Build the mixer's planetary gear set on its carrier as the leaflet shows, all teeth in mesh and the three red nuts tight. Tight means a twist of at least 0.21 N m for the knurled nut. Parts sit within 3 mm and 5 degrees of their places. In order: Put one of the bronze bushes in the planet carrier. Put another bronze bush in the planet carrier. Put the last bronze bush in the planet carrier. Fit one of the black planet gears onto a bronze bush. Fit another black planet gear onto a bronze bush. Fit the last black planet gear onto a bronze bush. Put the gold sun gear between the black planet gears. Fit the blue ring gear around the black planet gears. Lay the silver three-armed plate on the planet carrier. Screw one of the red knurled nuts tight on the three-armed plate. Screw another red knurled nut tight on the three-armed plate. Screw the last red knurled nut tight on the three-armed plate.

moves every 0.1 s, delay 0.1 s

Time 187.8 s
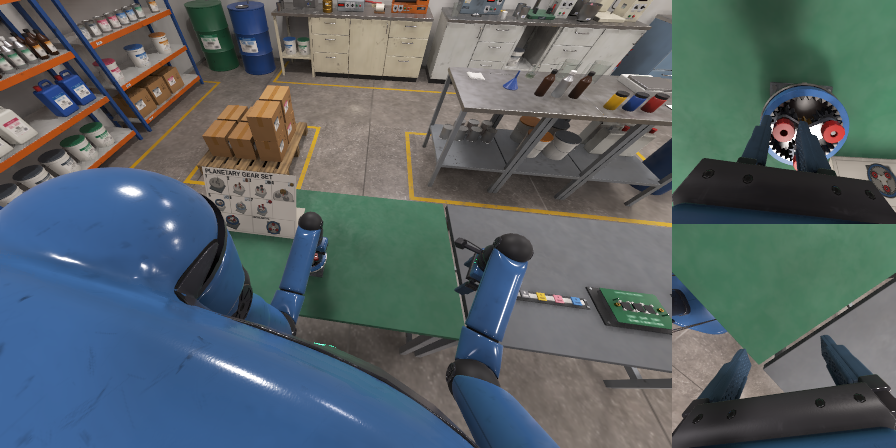C554 R610677322498600508555494583094e576643250 L484702354500600500401500515034e466653277

L500500500500446500500
L500500499500446500500
L500500500500446500500
L500500500500446500500
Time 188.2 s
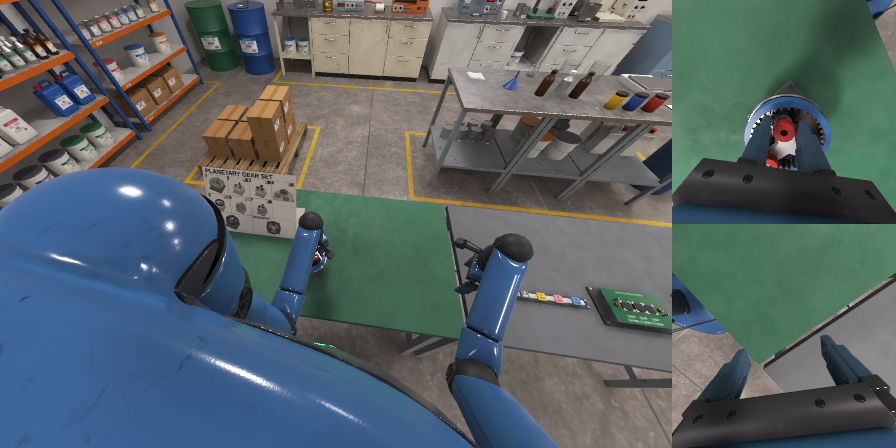C554 R610677322498600508555494583094e576643250 L484701354500600500421500438034e466653277

L500499500500446500500
L500499500501446500500
L500500500501446500500
L500500499500446500500
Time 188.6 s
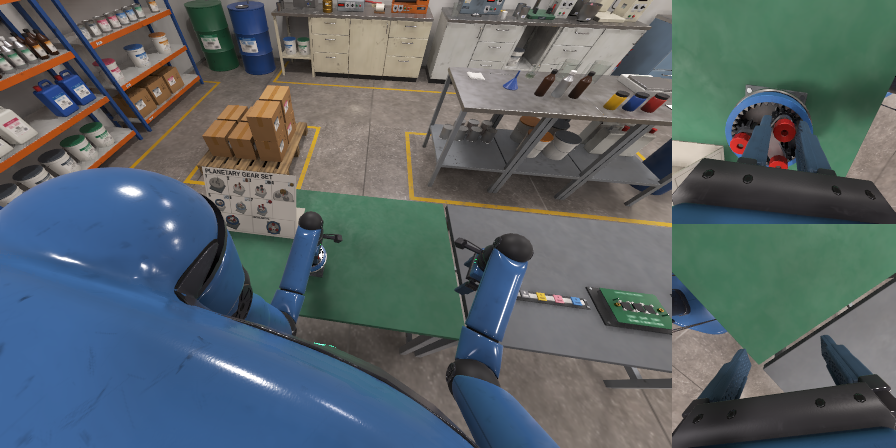C554 R610677322498600508555494583094e576643250 L484701354500600500492500400034e466653277

L500500499500446500500
L500500500500449500500
L500500500500463500500
L500499500500479500500
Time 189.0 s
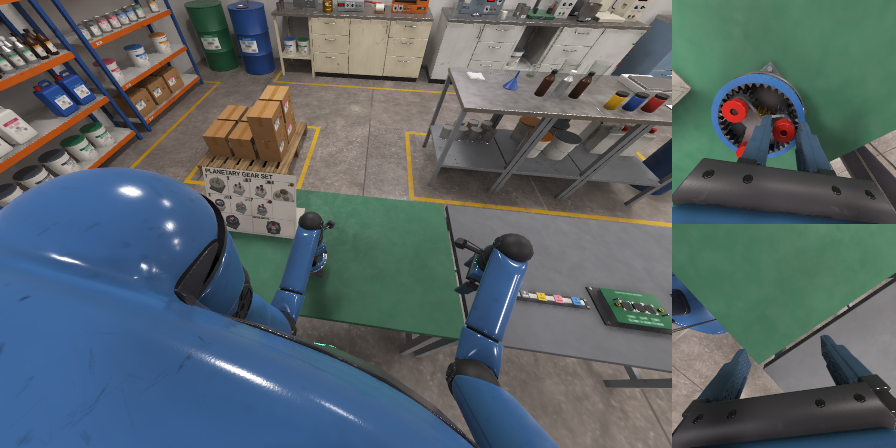C554 R610677322498600508555494583094e576643250 L484702354500600500563500423034e466653277

L500499500500491500500
hold
hold
L500500500500500500488
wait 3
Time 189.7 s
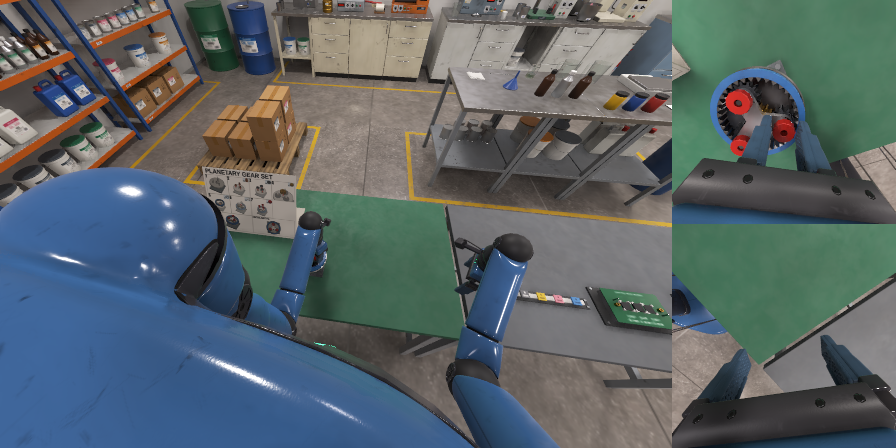C554 R610677322498600508555494583094e576643250 L484701354500600499573500432034e466653277

hold
hold
hold
L500500500501500500495
hold
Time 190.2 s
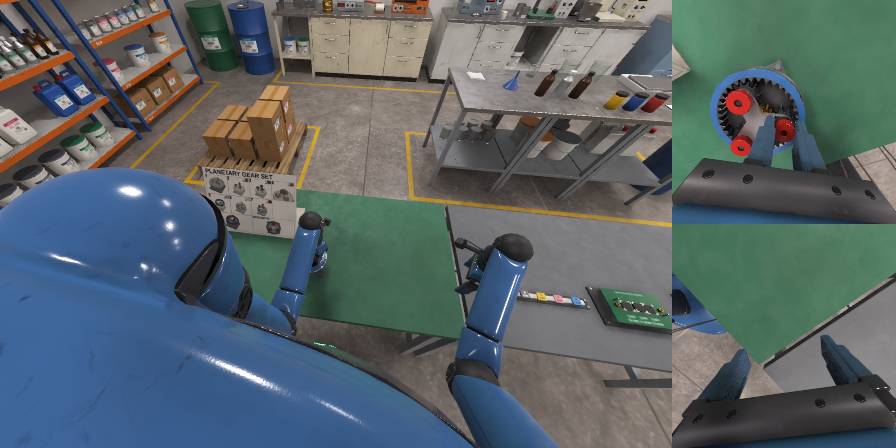C554 R610677322498600508555494583094e576643250 L484702354500600500573500432026e466653277

hold
L500500500500523500500
L500500500500546500500
L500500500500554500500
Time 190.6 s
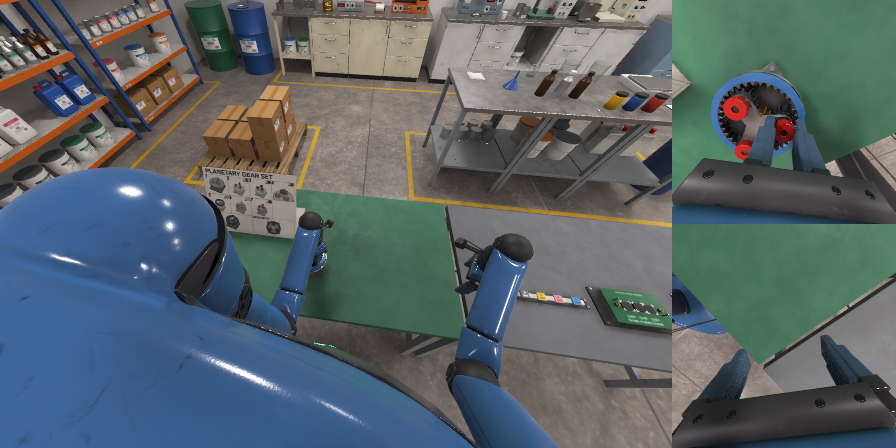C554 R610677322498600508555494583094e576643250 L484702354500600500555500416026e466653277

L500499500500554500500
L500499500500554500500
L500499500500554500500
L500499500500554500500
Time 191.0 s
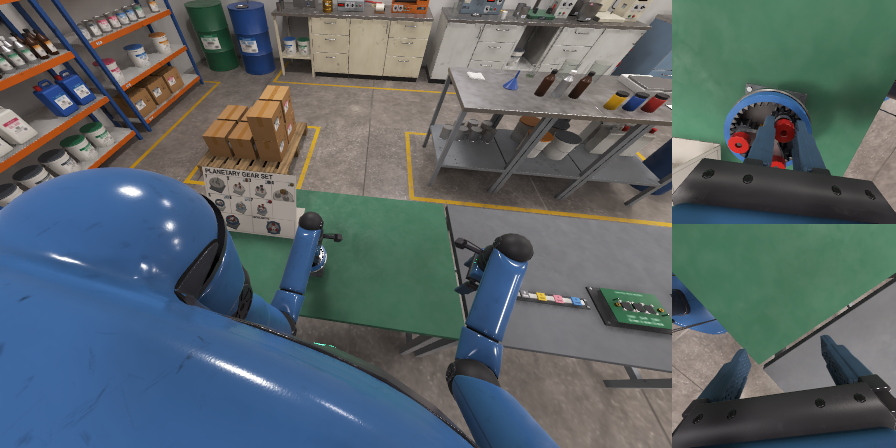C554 R610677322498600508555494583094e576643250 L484702354500600500476500403026e466653277

L500499500500554500500
L500499500500554500500
L500499500500554500500
L500499500500554500500
